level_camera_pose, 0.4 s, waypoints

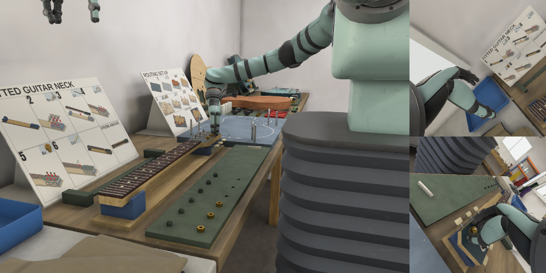R 38 271 1195, -1 100 0, -12 0 -99, 21, tips 13 23 104, 20 56 105, 6 56 105. L -227 -61 632, 0 100 0, 94 0 -34, 70, tips 12 2 105, 18 -80 105, 3 -81 105. Base. Camera 329, 0 24 97, 100 0 0
R509568549499600500488500401021t500500500i500500500m500500500 L443485408500600500594500466070t500500500i500500500m500500500 B500500500

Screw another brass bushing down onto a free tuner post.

R509568549500600500545500411021t499500500
